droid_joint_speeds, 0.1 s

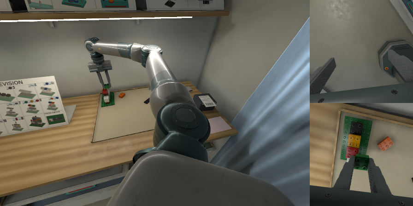R joints 96 67 -91 73 -88 95 -121, 602 -620 147, -1 2 -100, -81 -59 0, 31. L joints 142 63 -111 91 114 -115 29, 495 489 425, 0 0 -100, 0 -100 0, 128. Torso joints 626. Base. Head -72 41. Camera 80 -81 579, 22 -72 -66, -95 -30 0

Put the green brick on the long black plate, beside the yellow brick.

[-0.06, -0.39, 0.01, -0.93, 0.00, -0.06, -0.49, 1.00, 0.01, -0.01, 0.01, -0.01, 0.01, -0.02, 0.00, 0.00, -0.008, 0.000, 0.000, 0.00, 0.00, 0.00]
